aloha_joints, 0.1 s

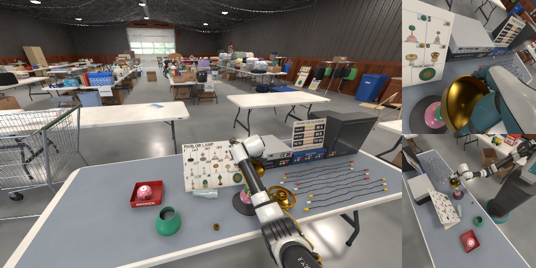R joints 36 29 79 -4 -91 48, 535 -523 1009, 0 0 -100, 49 -87 1, 96, tips 15 -17 120, 21 110 122, 4 108 125, -12 103 122, -28 102 104. Torso joints 399. Base. Camera 82 -42 1530, 81 -35 -47, -40 -92 0
[0.627, 0.503, 1.379, -0.069, -1.593, 0.830, 1.00, 0.015, -0.017, 0.120, 0.021, 0.110, 0.122, 0.004, 0.108, 0.125, -0.012, 0.103, 0.122, -0.028, 0.102, 0.104, 0.399, 0.000, 0.000, 0.000]

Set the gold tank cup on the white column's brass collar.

[0.618, 0.500, 1.373, -0.072, -1.581, 0.836, 1.00, 0.013, -0.012, 0.122, 0.020, 0.104, 0.124, 0.005, 0.104, 0.125, -0.012, 0.101, 0.122, -0.028, 0.102, 0.103, 0.399, 0.000, 0.000, 0.000]
